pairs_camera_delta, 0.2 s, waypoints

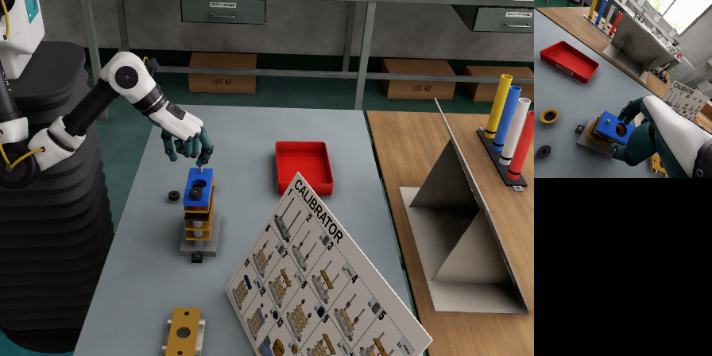R -172 -45 1227, -3 81 59, 99 9 -8, 42, tips 15 18 124, 23 75 125, 6 76 125, -10 40 66, -21 39 59. Base. Camera 1683, 3 -81 -58

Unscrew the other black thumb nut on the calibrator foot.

position x=+6 y=+12 z=-16 rotation rx=-0.7 ry=+8.4 rz=+6.3 grip=+1 thumb thumb_x=+0 thumb_y=-1 thumb_z=+0 index index_x=+0 index_y=+1 index_z=+0 middle middle_x=+0 middle_y=+1 middle_z=+0 ring ring_x=+0 ring_y=+0 ring_z=+0 little little_x=+0 little_y=+0 little_z=+0 | base forward=+0 left=+0 turn_left=+0.0
